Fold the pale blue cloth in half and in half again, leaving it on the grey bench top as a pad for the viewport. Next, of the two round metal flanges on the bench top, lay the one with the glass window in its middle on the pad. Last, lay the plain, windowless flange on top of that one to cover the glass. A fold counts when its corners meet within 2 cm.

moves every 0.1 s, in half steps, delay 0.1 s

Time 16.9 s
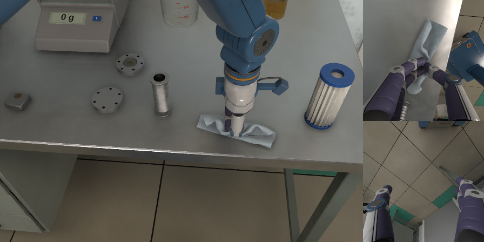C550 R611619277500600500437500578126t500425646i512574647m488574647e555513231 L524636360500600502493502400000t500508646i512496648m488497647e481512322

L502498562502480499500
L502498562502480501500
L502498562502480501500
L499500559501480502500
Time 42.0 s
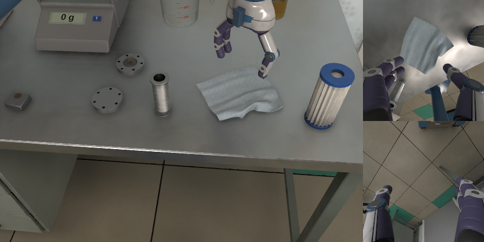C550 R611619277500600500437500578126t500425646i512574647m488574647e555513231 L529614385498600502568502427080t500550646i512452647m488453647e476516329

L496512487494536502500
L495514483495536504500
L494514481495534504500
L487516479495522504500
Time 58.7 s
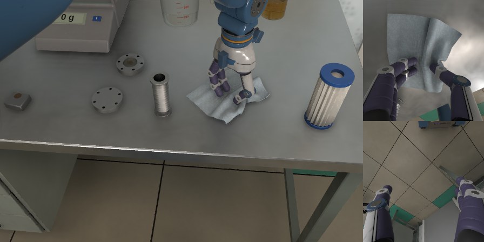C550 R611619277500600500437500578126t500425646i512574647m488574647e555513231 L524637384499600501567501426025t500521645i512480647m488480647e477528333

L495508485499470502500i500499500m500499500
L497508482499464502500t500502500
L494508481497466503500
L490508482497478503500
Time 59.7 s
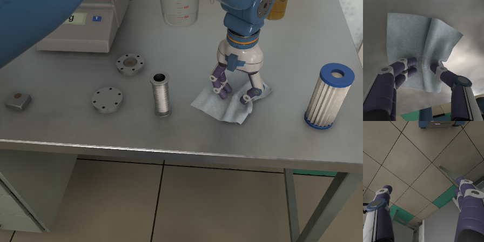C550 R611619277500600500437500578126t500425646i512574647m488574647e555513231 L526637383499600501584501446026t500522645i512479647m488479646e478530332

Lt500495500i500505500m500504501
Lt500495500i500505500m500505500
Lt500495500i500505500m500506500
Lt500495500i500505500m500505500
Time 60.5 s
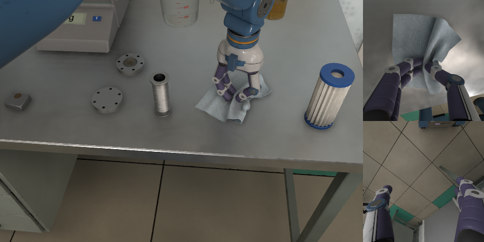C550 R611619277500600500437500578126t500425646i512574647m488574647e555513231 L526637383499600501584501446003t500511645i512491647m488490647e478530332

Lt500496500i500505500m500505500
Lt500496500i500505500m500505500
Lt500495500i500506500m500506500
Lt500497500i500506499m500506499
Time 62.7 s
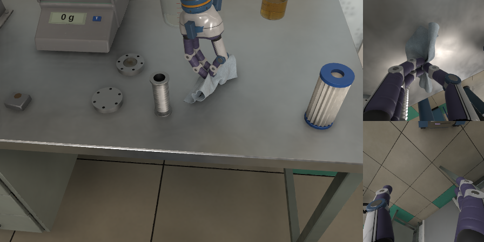C550 R611619277500600500437500578126t500425646i512574647m488574647e555513231 L512626392516598489583481447000t500508646i512494648m488495647e460520341

L493498498500500500500
hold
hold
L493496496
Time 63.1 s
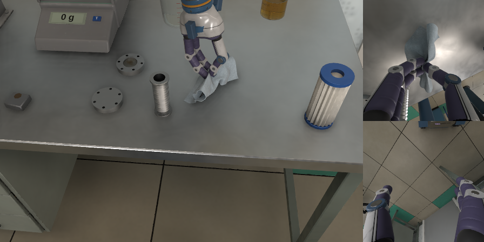C550 R611619277500600500437500578126t500425646i512574647m488574647e555513231 L512626392516598489582480447000t500508646i512494648m488495647e460521341

hold
hold
L491496499499498498500
L482492503495498489500
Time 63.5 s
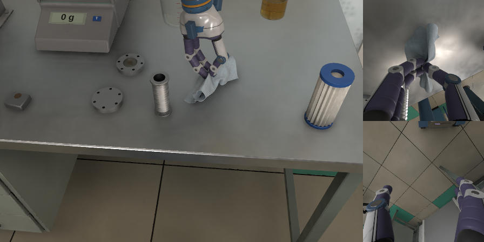C550 R611619277500600500437500578126t500425646i512574647m488574647e555513231 L512626392516598489582480447000t500508646i512494648m488495647e460521341

L472488511487498479500
L465486515484500474500
L465488515484500474500
L466488512484498474500
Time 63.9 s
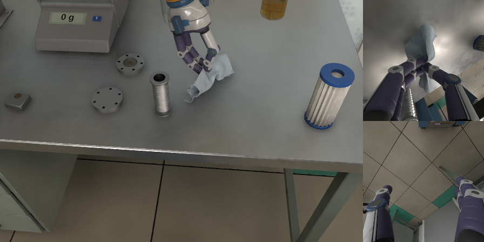C550 R611619277500600500437500578126t500425646i512574647m488574647e555513231 L508625394531593480578463449000t500508646i512495648m488495647e454522344

L467488510484498476500
L476490505489500485500
hold
L492496494500498500500
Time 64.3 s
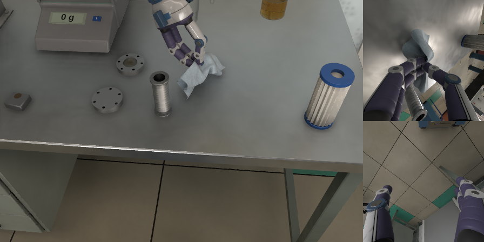C550 R611619277500600500437500578126t500425646i512574647m488574647e555513231 L505623397543585471572448454000t500508646i512495648m488495647e447528348

hold
hold
hold
hold
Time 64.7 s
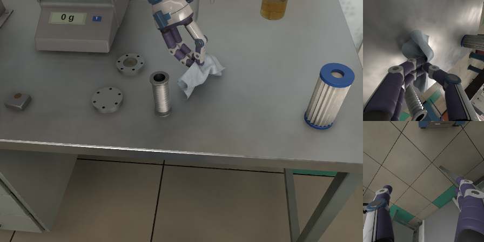C550 R611619277500600500437500578126t500425646i512574647m488574647e555513231 L505623396543585471572448454000t500508646i512495648m488495647e447528348

hold
hold
L500494492508498512500
L507496488516498524500
L510496484520500532500
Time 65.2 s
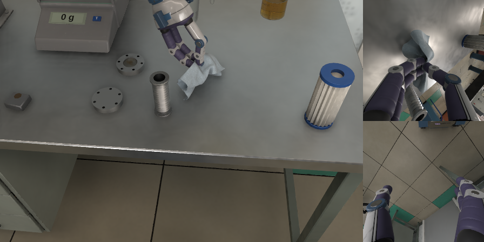C550 R611619277500600500437500578126t500425646i512574647m488574647e555513231 L505623396541587473573451453000t500508646i512495648m488495647e448527347

L510496484520500532500
L508496485519498530500
L508498485519498530500
L510498486520500532500
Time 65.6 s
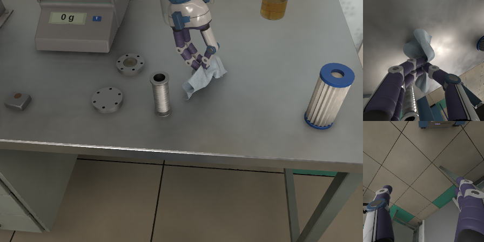C550 R611619277500600500437500578126t500425646i512574647m488574647e555513231 L508623394521597486582475448000t500508646i512495648m488495647e455520343

L510500486520500532500
L514502485522500531500
L514502483521500529500
L513504481520498532500
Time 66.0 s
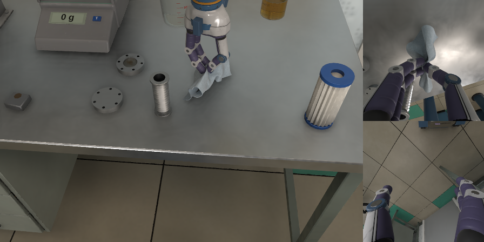C550 R611619277500600500437500578126t500425646i512574647m488574647e555513231 L512624392499600500584501446000t500508646i512495648m488495648e466518337

L511506480518498532500
L508510477518500532500
L504512474516500531500
L497510478510500520500
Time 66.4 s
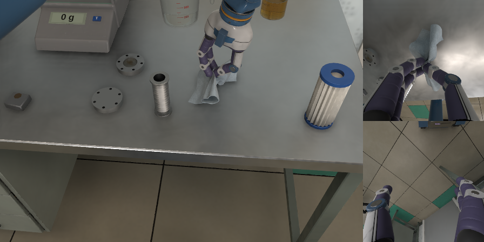C550 R611619277500600500437500578126t500425646i512574647m488574647e555513231 L515625389477596514581527448000t500508646i512495648m488495648e478522330

hold
hold
L480504489
hold
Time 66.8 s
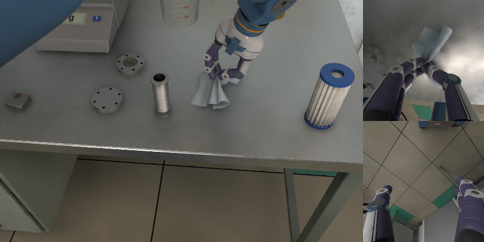C550 R611619277500600500437500578126t500425646i512574647m488574647e555513231 L517626388470593519579536450000t500508646i512495648m488495648e482525327

hold
hold
hold
hold
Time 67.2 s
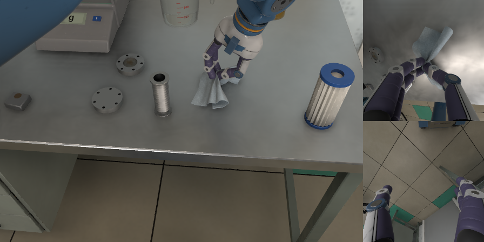C550 R611619277500600500437500578126t500425646i512574647m488574647e555513231 L517626389470593519579536450000t500508646i512495648m488495648e481525327

hold
hold
hold
hold
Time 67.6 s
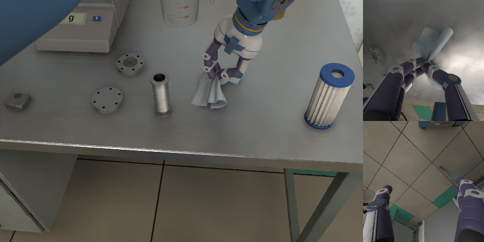C550 R611619277500600500437500578126t500425646i512574647m488574647e555513231 L517626389470593519579535450000t500508646i512495648m488495648e481525327

L485506484
L496512474499506504500
L508518464500514506500
L514522458502516508500
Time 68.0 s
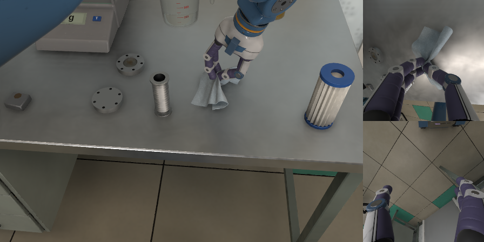C550 R611619277500600500437500578126t500425646i512574647m488574647e555513231 L518626388470593520578536448000t500508646i512495648m488495648e482525327

L516520457502516508500
L515518460502516506500
L514514462501518504500
L510514465503518503500
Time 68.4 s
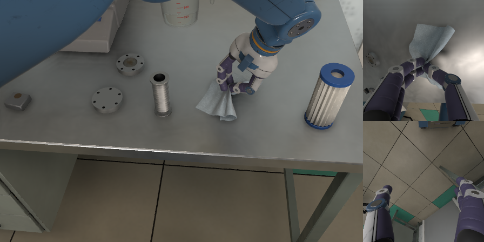C550 R611619277500600500437500578126t500425646i512574647m488574647e555513231 L524630382469592526570540440000t500508646i512495648m488495648e487527322

L509510468503516503500
L503506476501510502500
hold
hold
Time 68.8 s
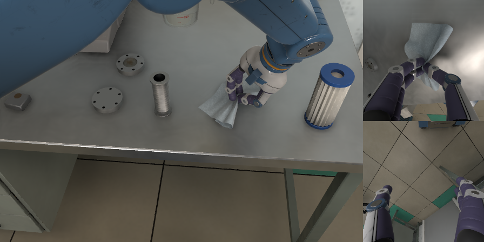C550 R611619277500600500437500578126t500425646i512574647m488574647e555513231 L528632377471591531562542434000t500508646i512495648m488495648e490527318

hold
hold
hold
Lt500493497i500506497m500506497
Lt500502499i500497499m500497499
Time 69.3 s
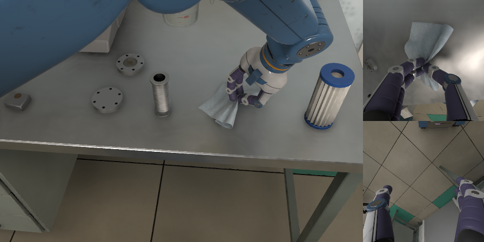C550 R611619277500600500437500578126t500425646i512574647m488574647e555513231 L528632377471591530562542434000t500508646i512495648m488495648e490527318

Lt500514499i500485499m500485499
Lt500519499i500480499m500480499
Lt500517500m500482500
Lt500509500i500490500
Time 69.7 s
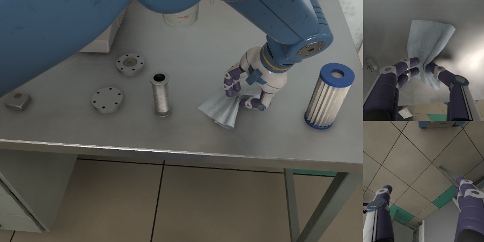C550 R611619277500600500437500578126t500425646i512574647m488574647e555513231 L528632377471591530562542434024t500521645i512481646m488481646e490527318

hold
hold
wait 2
L491454497498500499500t500510500i500490500m500491500
L492412500494500495500t500512500i500488500m500488500
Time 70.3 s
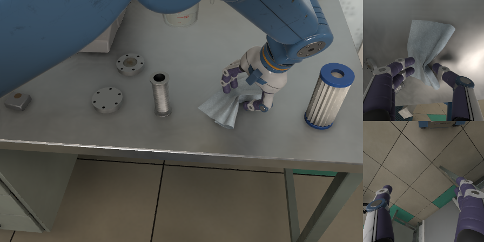C550 R611619277500600500437500578126t500425646i512574647m488574647e555513231 L528632377471591530562542434036t500527645i512474646m488474647e490527318

L489410503490500488500
L482442501483500484500
L481472506475500480500
L483492512472500477500
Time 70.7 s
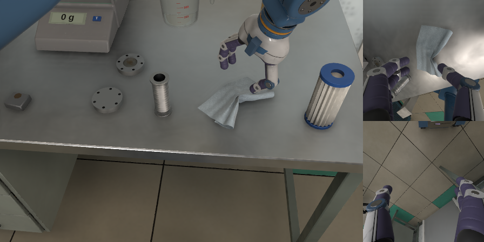C550 R611619276500600500437500578126t500425646i512574647m488574647e555513231 L527617378479595524565532431058t500538645i512463646m488463647e484513319

L481500514472500475500i500499500
L483496513475500474500
L488494508485500484500
L492496500
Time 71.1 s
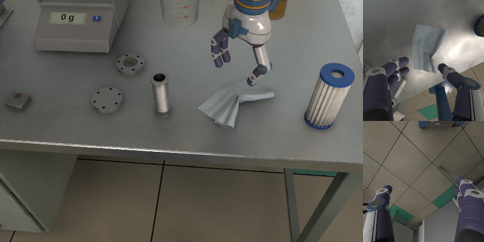C550 R611619277500600500437500578126t500425646i512574647m488574647e555513231 L525616381496600504568505427059t500539645i512462646m488462647e475511328

hold
hold
hold
hold
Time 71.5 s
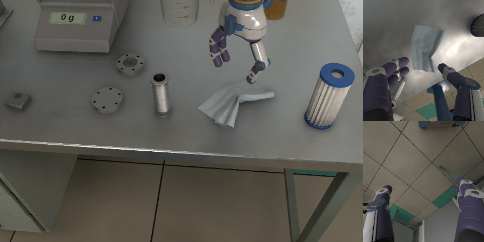C550 R611619277500600500437500578126t500425646i512574647m488574647e555513231 L525616381498600501568502427060t500539645i512462646m488462647e474512329

L491500499500514500500t500510500i500490500m500490500
L491504499500528500500
L492508500500536500500
L492508500502536499500
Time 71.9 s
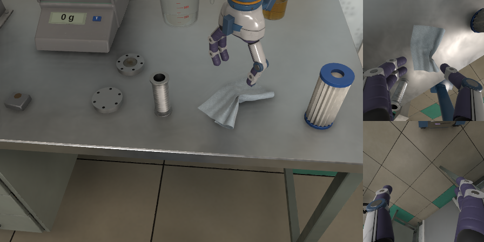C550 R611619277500600500437500578126t500425646i512574647m488574647e555513231 L525617381499600501560502420073t500546646i512456647m488455647e474512329

L492508500502536499500
L492508500500536500500
L492508500500536500500
L492506500500536500500
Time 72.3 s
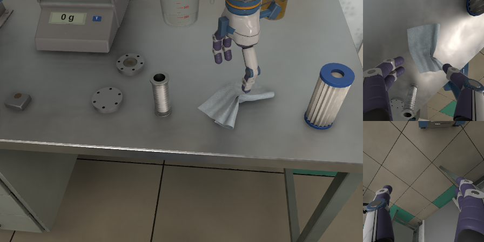C550 R611619277500600500437500578126t500425646i512574647m488574647e555513231 L524619382499600502537502407079t500548645i512453646m488452647e474513330

L492506500500534500500
L492508500500534500500
L489508499500536500500
L489508499500536500500
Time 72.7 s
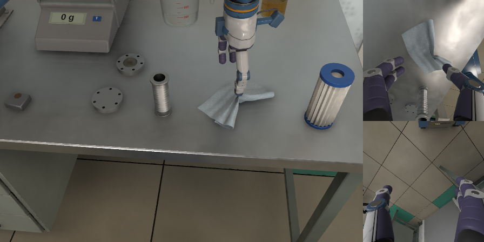C550 R611619277500600500437500578126t500425646i512574647m488574647e555513231 L524621382500600501511501401079t500549645i512453646m488452647e474515330

L492508500500536500500
L492508500500536500500
L492508500500536500500
L490508501501534498500
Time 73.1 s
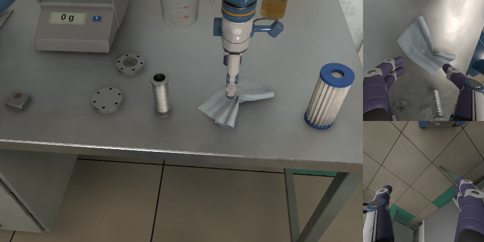C550 R611619277500600500437500578126t500425646i512574647m488574647e555513231 L523623383500600501484501401079t500549645i512453646m488452647e474517331

L490508501501534498500
L490508501500534500500
L492508500501536502500
L492510500501536502500
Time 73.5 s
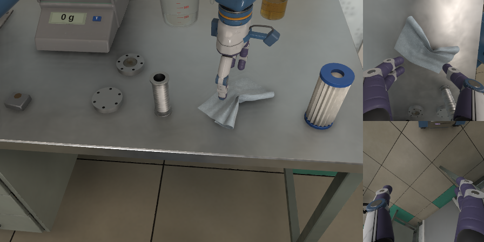C550 R611619277500600500437500578126t500425646i512574647m488574647e555513231 L523626384501600501459501409079t500549645i512453646m488452647e473518332

L492510500500536500500
L490510501500536500500
L487508500500534500500
L489508497500532500500
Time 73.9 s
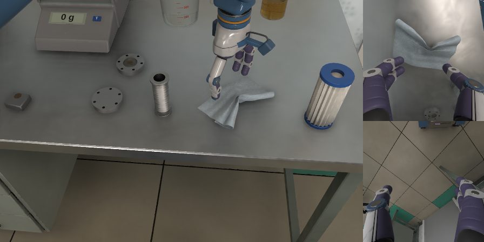C550 R611619277500600500437500578126t500425646i512574647m488574647e555513231 L522628385501600500436501423079t500549645i512453646m488452647e473521333

L491504497500520500500
hold
L493498496
hold
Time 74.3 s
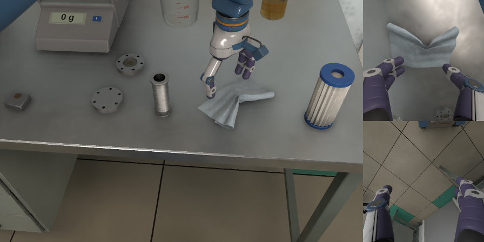C550 R611619277500600500437500578126t500425646i512574647m488574647e555513231 L522630385501600500424501434079t500549645i512453646m488452647e473522333

L492502494
L492520494501500502500
L490536495
L489534493
L492522494501498502500
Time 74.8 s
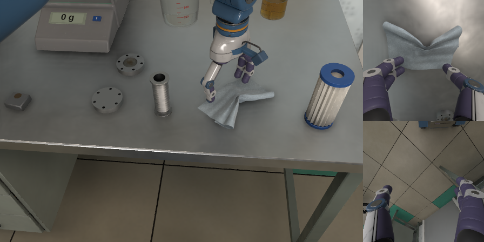C550 R611619277500600500437500578126t500425646i512574647m488574647e555513231 L522634385500600500424500435079t500549645i512453646m488452647e474525334

L492516494
L489514491
hold
hold
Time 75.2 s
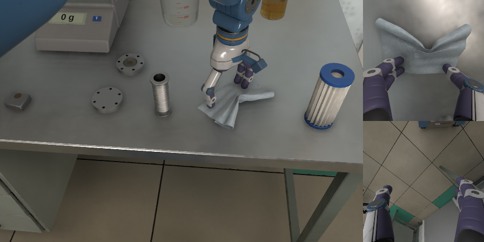C550 R611619277500600500437500578126t500425646i512574647m488574647e555513231 L522638385500600501425501434079t500549645i512453646m488452646e475528334

hold
hold
L492504475498516501500
L497502461498530501500
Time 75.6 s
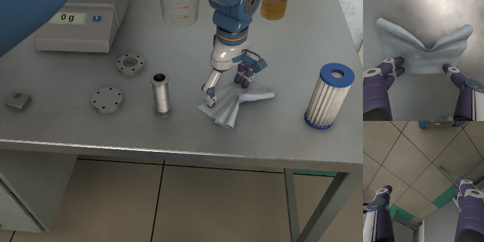C550 R611619277500600500437500578126t500425646i512574647m488574647e555513231 L522638386501600501424501435079t500549645i512453646m488452646e475528334

L497502455499536502500t500501500
L497502455501538502500
L499502454500538500500
L499502456498536501500
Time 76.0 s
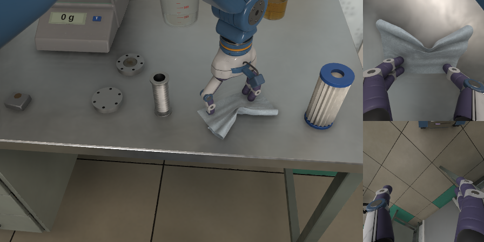C550 R611619277500600500437500578126t500425646i512574647m488574647e555513231 L523638377501600501409501458080t500549645i512452646m488452646e477524331

L502502458498536501500
L502502460500536500500
L502502460500538500500
L502502458498538501500i500499500
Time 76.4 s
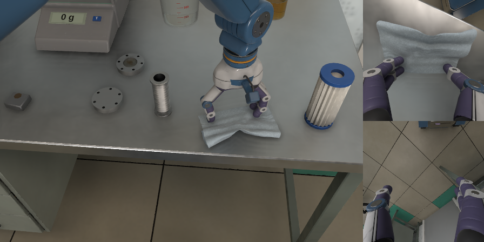C550 R611619277500600500437500578126t500425646i512574647m488574647e555513231 L524638369501600501401501483081t500550645i512452646m488452646e479519328

L504502457498538501500
L503502461500534500500t500499500
L501502475500522500500
hold
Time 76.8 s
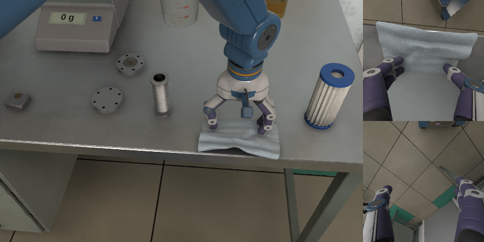C550 R611619277500600500437500578126t500425646i512574647m488574647e555513231 L526638361501600500400501509081t500550645i512452646m488452646e481516324

L497502497
hold
L495502497m500501501
L495502489t500499501
